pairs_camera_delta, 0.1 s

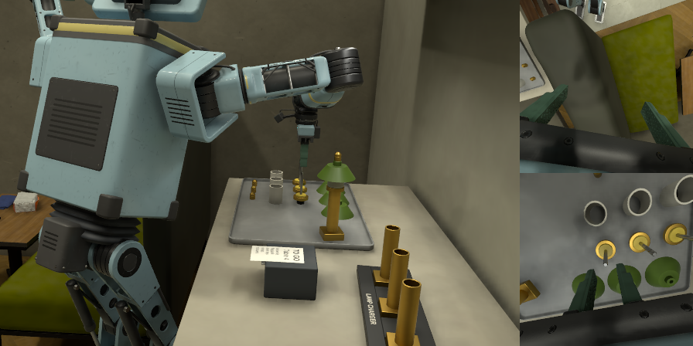R 136 -37 1644, -4 96 28, 4 -28 96, 30. L -382 -352 1766, -4 96 28, -84 -18 51, 110. Base. Camera 1382, 4 -96 -28

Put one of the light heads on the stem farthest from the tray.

R: position x=-1 y=+21 z=+6 grip=-4 | L: position x=+0 y=+0 z=+0
